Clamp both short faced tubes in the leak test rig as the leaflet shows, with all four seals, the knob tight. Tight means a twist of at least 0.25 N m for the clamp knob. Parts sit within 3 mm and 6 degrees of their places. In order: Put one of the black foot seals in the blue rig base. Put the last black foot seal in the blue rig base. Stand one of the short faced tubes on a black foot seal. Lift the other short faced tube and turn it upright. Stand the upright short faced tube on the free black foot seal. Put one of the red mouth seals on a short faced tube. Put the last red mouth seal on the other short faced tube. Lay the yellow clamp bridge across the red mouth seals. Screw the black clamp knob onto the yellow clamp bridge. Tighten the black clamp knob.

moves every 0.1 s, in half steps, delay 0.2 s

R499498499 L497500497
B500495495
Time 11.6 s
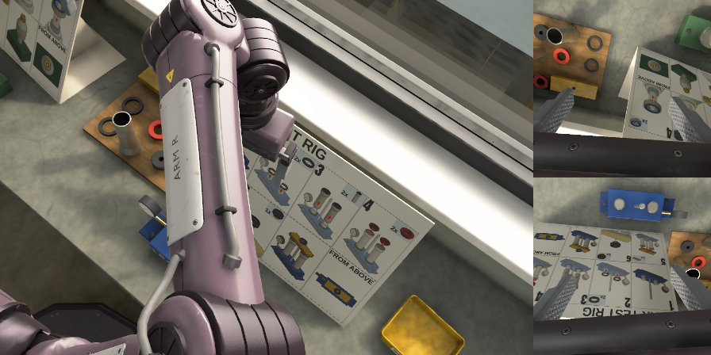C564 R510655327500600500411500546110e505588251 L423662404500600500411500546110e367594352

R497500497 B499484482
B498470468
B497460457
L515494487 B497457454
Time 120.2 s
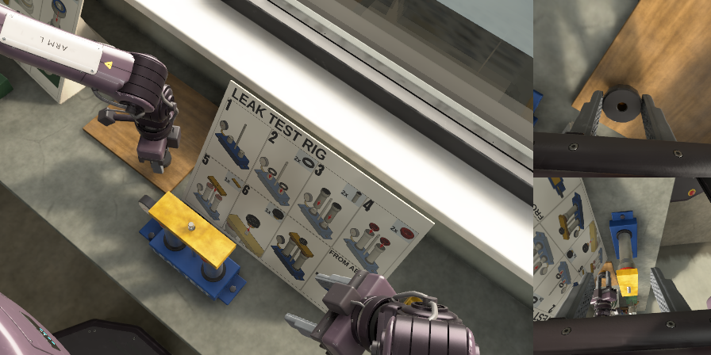C564 R536678284454581537438500422064e537628187 L470733368499600500511501599043e404627364

L500416494500498500500
L501414484500494500500
L501418476500490500500
L505420466500484500500e500464483
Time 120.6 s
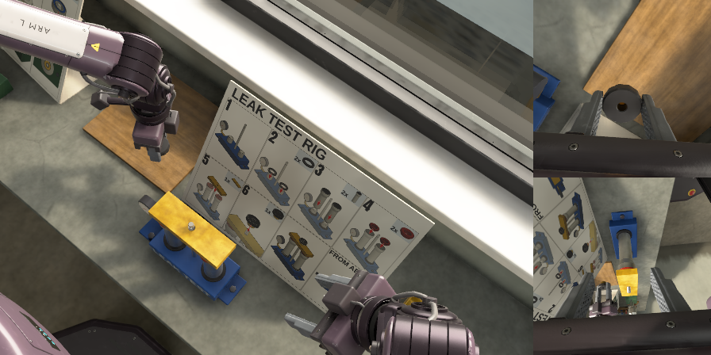C564 R536678283454581537438500422064e537628187 L470719367500600500511500599043e401620362

L511424458500480500500
L514426452500478500500e513452470
L515430450499478501500e514442460
L514430449500478500500e515446459
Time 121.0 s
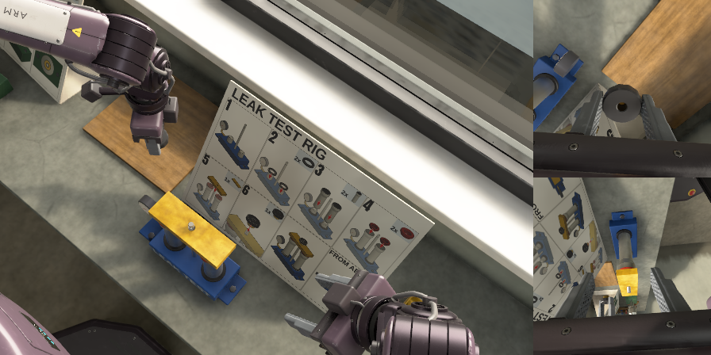C564 R536677284454581537438500422064e537628187 L472701360500600500500500600043e399613359

L514436446500478500500e514454460
L520450441499480499500e521462462
L527466436499482499500
L532482431500484500500
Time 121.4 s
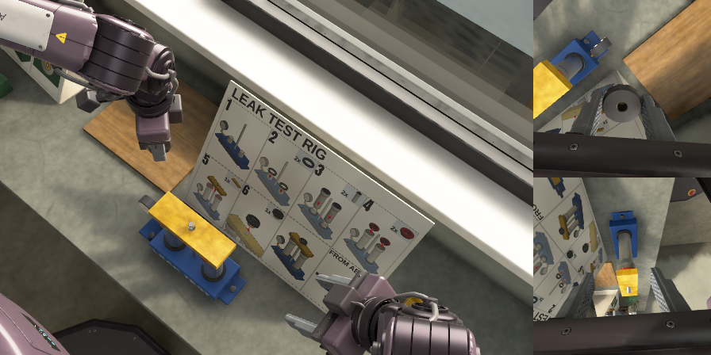C564 R536678283454581537438500422064e537628187 L476686349499600500482500598043e402601350

L535492425499486501500
L538494422500488500500e551498474
L539494423499488499500
L532498433499490499500
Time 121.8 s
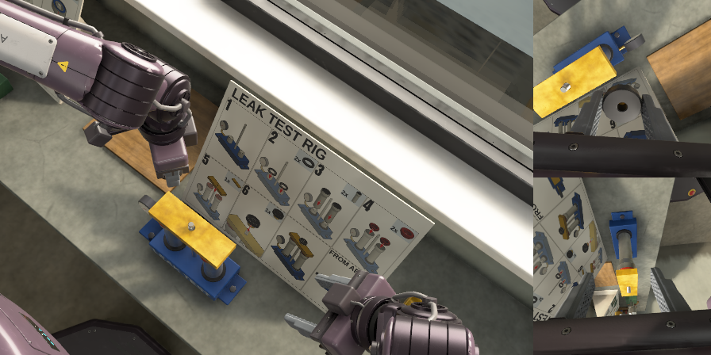C564 R536678284454581537438500422064e537628187 L484682331499600500469500595043e412597343

L521508448499492499500
L513520467499494499500
L506528486
L500528494
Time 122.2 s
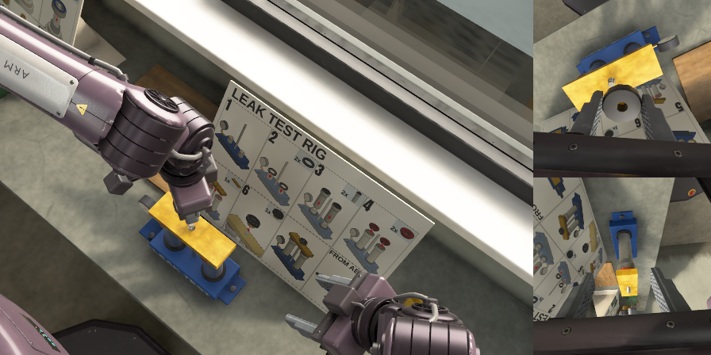C564 R536678283454581537438500422064e537628187 L491682319499600500463500593043e419598340

L496522499
L496510499e506500497
hold
hold
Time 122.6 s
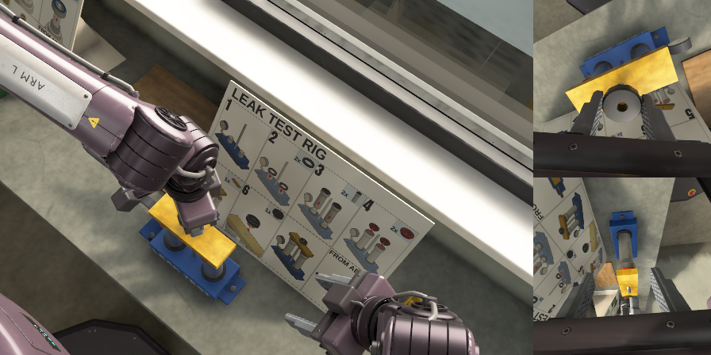C564 R536678284454581537438500422064e537628187 L492688317500600499462501592043e421602341

L497500500
hold
hold
L494500497
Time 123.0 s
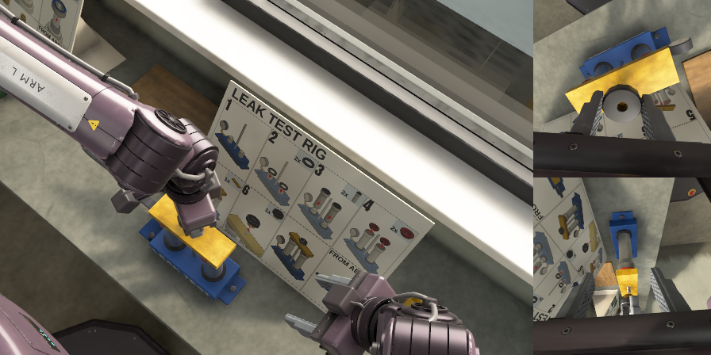C564 R536678283454581537438500422064e537628187 L492688317500600499462501592043e421601341

L493500496
L494502497
L496504499
L496506499
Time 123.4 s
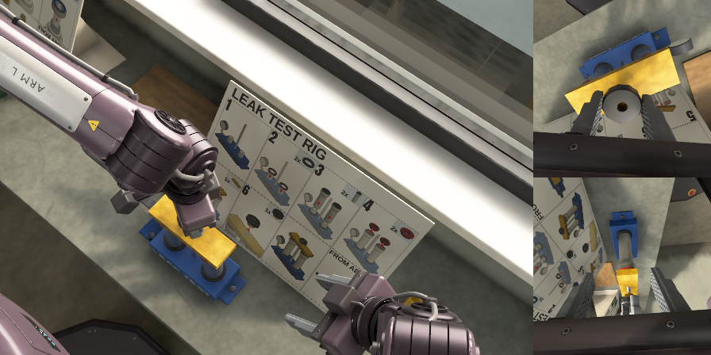C564 R536678283454581537438500422064e537628187 L491689316500600499462501592043e421601341

L496504499
L496502499
L497500500
L497500500
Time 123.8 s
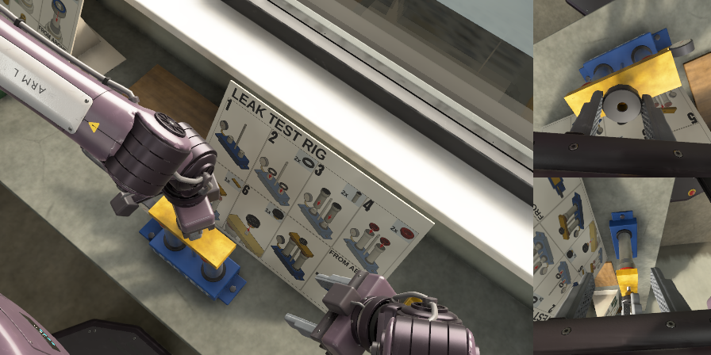C564 R536678283454581537438500422064e537628187 L491690316500600499462501592043e421602341

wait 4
L497498497
L497500497
L496502499
L496504499
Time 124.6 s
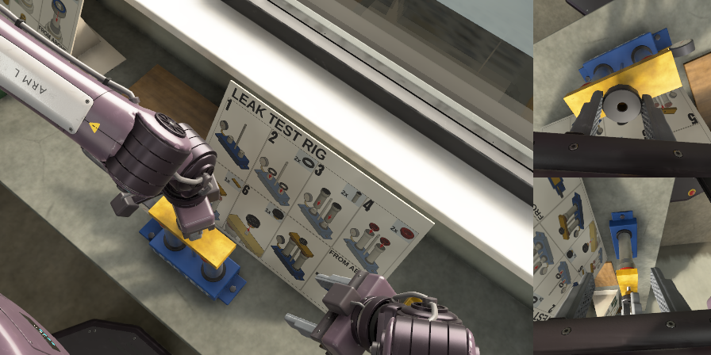C564 R536678283454581537438500422064e537628187 L491690316500600499462501592043e422602341

L496504499
L496502499
L496502499
hold
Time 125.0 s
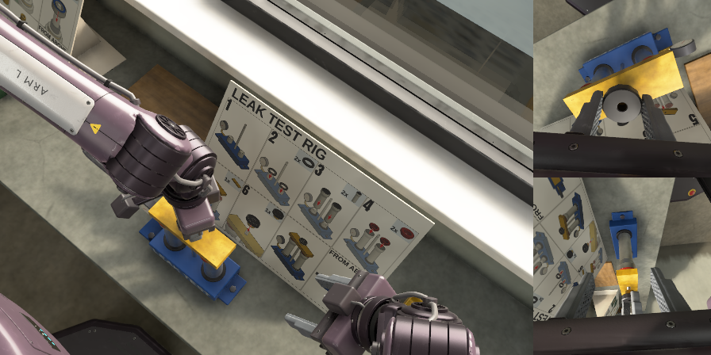C564 R536678283454581537438500422064e537628187 L491691316500600499462501592043e422602342

hold
hold
L497500500
hold
L497502500
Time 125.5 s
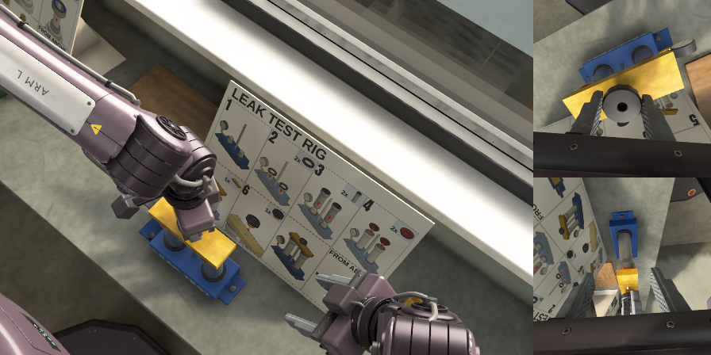C564 R536678283454581537438500422064e537628187 L491692316500600499462501592043e422603342

L497502500
L497502500
L497502500
hold
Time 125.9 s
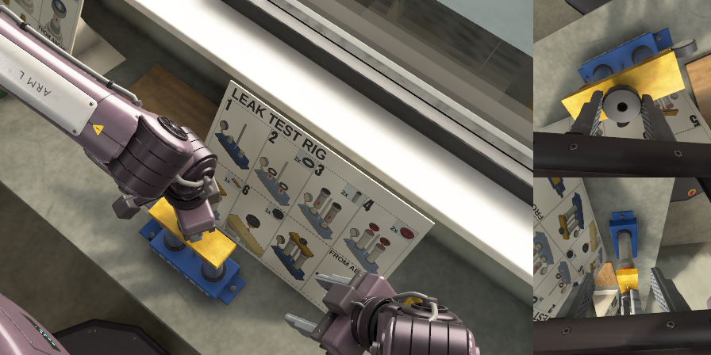C564 R536678283454581537438500422064e537628187 L491692316500600499462501592043e422603342

hold
L497504500
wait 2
L497504500501512499500
L497504500501528499500
L497504500500544500500
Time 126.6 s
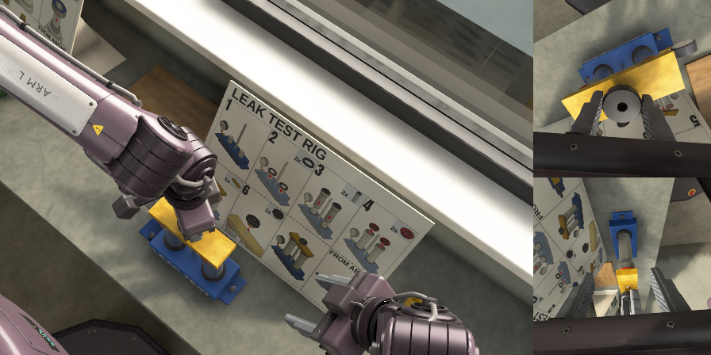C564 R536678283454581537438500422064e537628187 L491692316500600499462501592043e422603342

L497504500500556500500e501488484
L497504500500560500500
L497504500500562500500
L496504499500564500500
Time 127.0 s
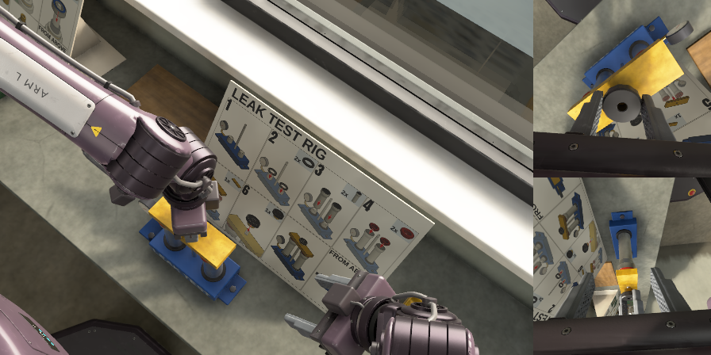C564 R536678283454581537438500422064e537628187 L491692316500600499491501600043e422601340

L496504499500562500500
L497504497500562500500e501486482
L496504499500562500500
L496504499500562500500
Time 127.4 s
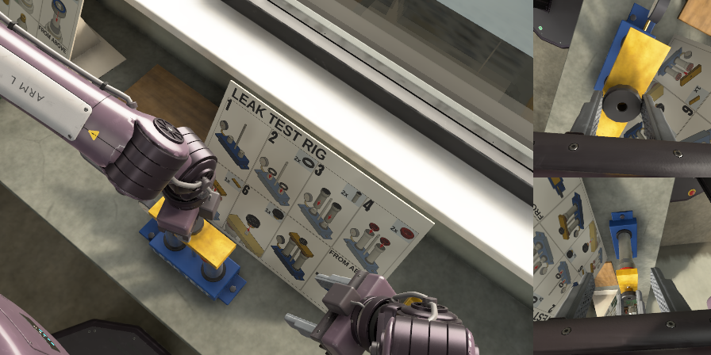C564 R536678284454581537438500422064e537628187 L491692316499600500541501591043e421597336

L497506500500562500500
L497506500500564500500
L497506500500564500500e503486480
L497506497500562500500
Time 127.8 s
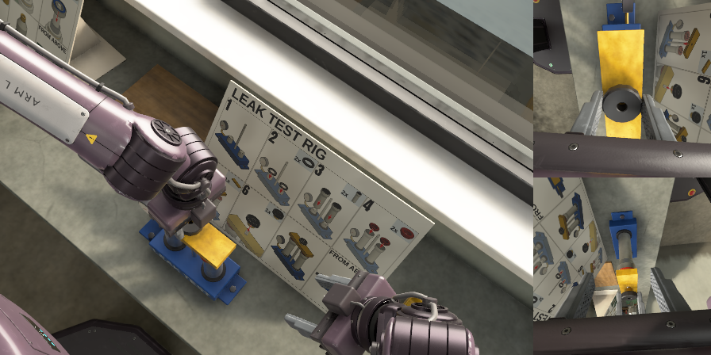C564 R536678283454581537438500422064e537628187 L491692316499600500574501567043e420595334

L497504497500562500500
L497504497500564500500
L497504497500560500500
L496504499500550500500
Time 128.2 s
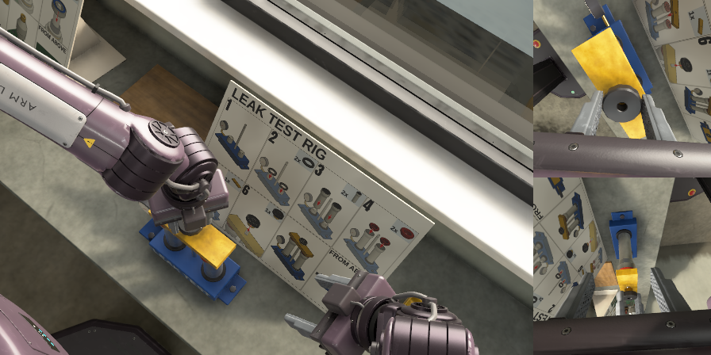C564 R536678284454581537438500422064e537628187 L492693316499600500596501527043e420592330

L496504499500536500500e503492486
L496504499500520500500
hold
hold
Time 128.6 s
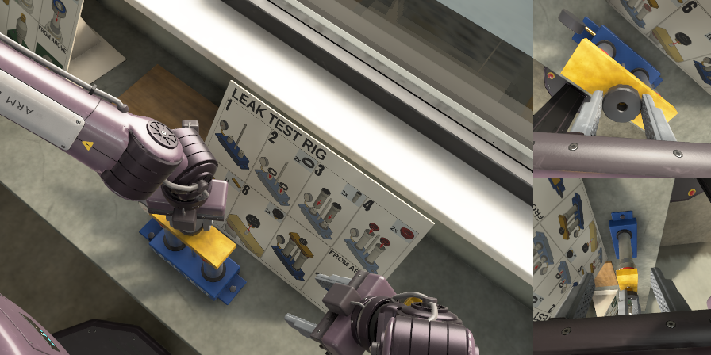C564 R536678283454581537438500422064e537628187 L492693316499600500600501491043e420590327

L497504497500520500500
L497504497500540500500
L496504499500562500500
L496504499500580500500
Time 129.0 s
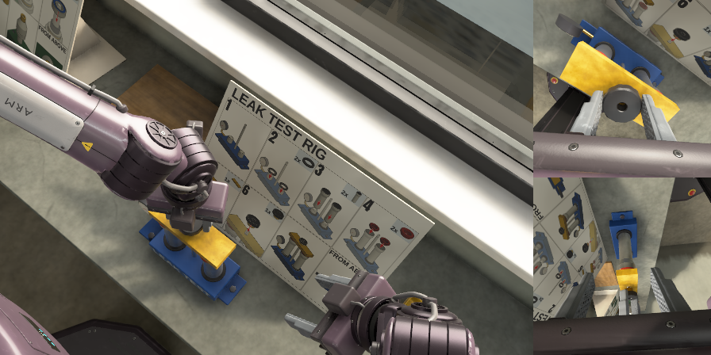C564 R536678283454581537438500422064e537628187 L492693316499600500598501482043e420589326

L496504499500588500500e503488472
L496504499500590500500e503494483
L496504499500590500500e504500496
L496504499499588499500e506502500
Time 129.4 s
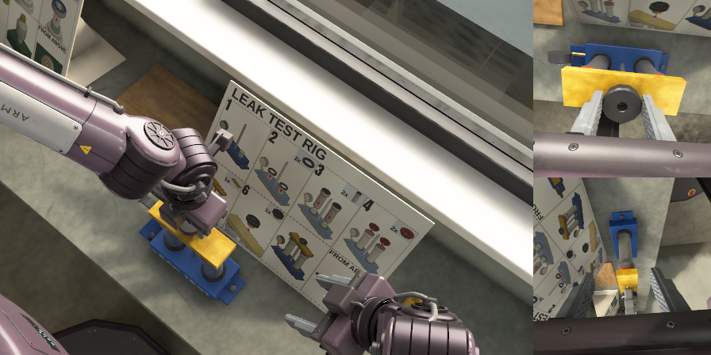C564 R536678283454581537438500422064e537628187 L492693316500600501575501433043e419587322

L496504499500588500500e506502497
L496504499500590500500e506502497
L496504499500590500500e506504503
L496504499500590500500
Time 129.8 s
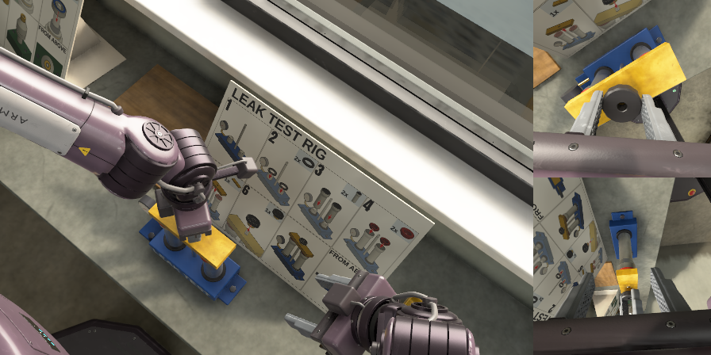C564 R536678283454581537438500422064e537628187 L491693316500600501518501402043e419586321

L496504499500588500500e507504501
L496504499500588500500e506508508
L496504499499588501500e506504503
L496504499500590500500e507504501
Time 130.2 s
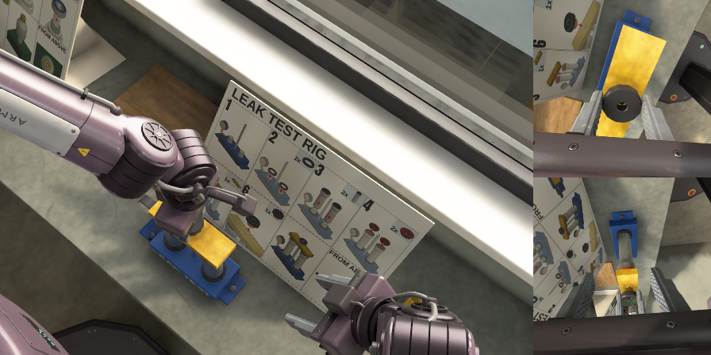C564 R536678283454581537438500422064e537628187 L491693316501600500453501412043e419586320

L496504499500590500500e506504503
L496504499500588500500e506504500
L497504500500588500500e507506501
L497504500500590500500e508504500
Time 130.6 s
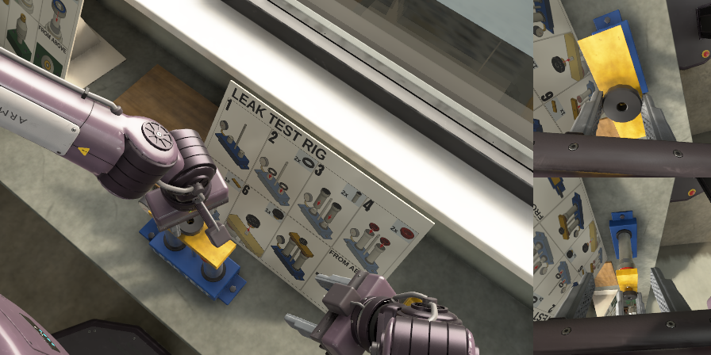C564 R536678283454581537438500422064e537628187 L491693316501600500405501468043e419586321

L497504500500590500500e507504501
L497504500500586500500
L497504500500570500500
L497504500500550500500
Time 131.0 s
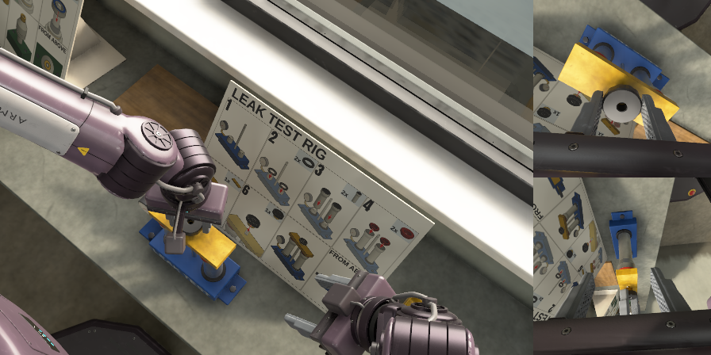C564 R536677283454581537438500422064e537628187 L491693316500600500403500525043e419586321

L497504500500528500500
hold
hold
L497502500500500500514
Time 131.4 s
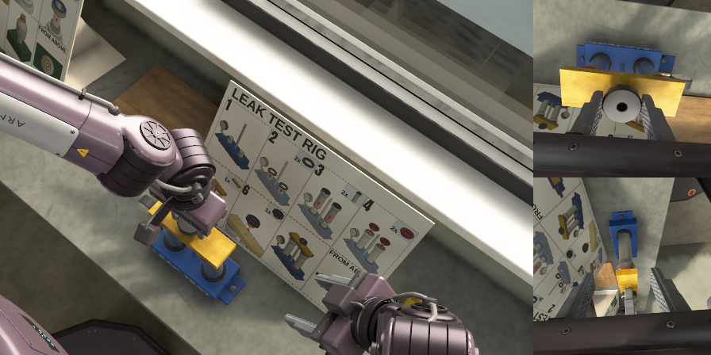C564 R536678283454581537438500422064e537628187 L491693316500600499420500560043e419585318

L497502500500500500512
hold
hold
L497500500
hold
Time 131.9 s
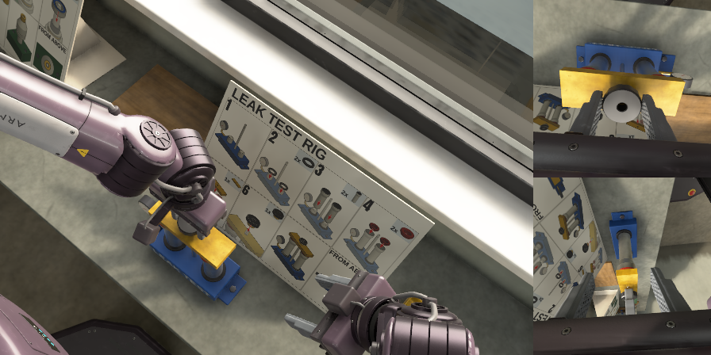C564 R536678283454581537438500422064e537628187 L491693316500600499420500560051e419585318

hold
hold
hold
L497498500500480500500
L497498500500454500500
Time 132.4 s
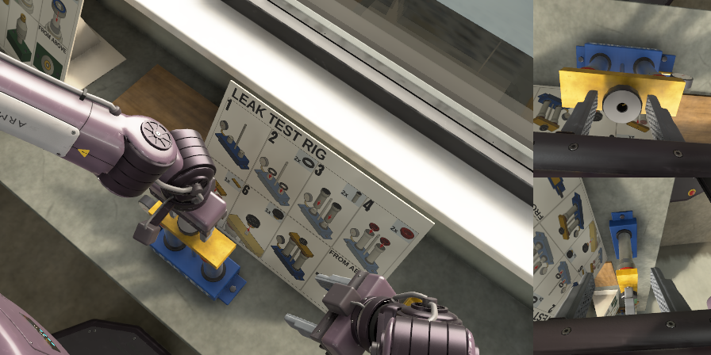C564 R536677283454581537438500422064e537628187 L491693316500600499420500560055e419585318

L497500500500428500500
L497500500500410500500
L497500500500402500500
L497500500500400500500
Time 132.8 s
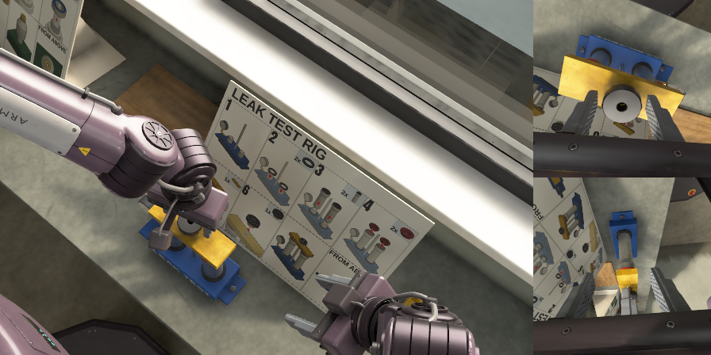C564 R536678283454581537438500422064e537628187 L491693316500600499405500532055e419587321

L496500499500400500500
L496500499500400500500
L497498500500398500500
L497498500500398500500
